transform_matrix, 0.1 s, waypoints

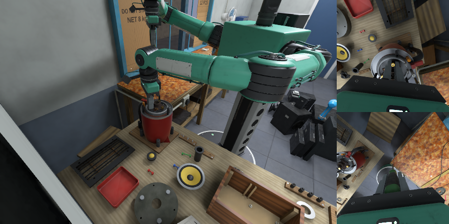R 499 -296 402, 0 0 -100, -26 -97 0, 29. L 639 -2 215, -1 0 -100, -10 -99 0, 9. Base. Camera 837 516 602, -39 -69 -61, -88 46 4
right matrix: 0.967 -0.256 -0.003 0.499 -0.256 -0.967 -0.004 -0.296 -0.002 0.004 -1.000 0.402; gripper: 0.029
left matrix: 0.995 -0.100 -0.005 0.639 -0.100 -0.995 0.002 -0.002 -0.005 -0.002 -1.000 0.215; gripper: 0.009
base: 0.000 0.000 0.000

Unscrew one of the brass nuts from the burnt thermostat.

right matrix: 0.970 -0.244 -0.003 0.499 -0.244 -0.970 -0.002 -0.296 -0.003 0.003 -1.000 0.402; gripper: 0.000
left matrix: 0.722 0.692 -0.001 0.640 0.692 -0.722 -0.004 -0.003 -0.004 0.002 -1.000 0.215; gripper: 0.000
base: 0.000 0.000 -0.001
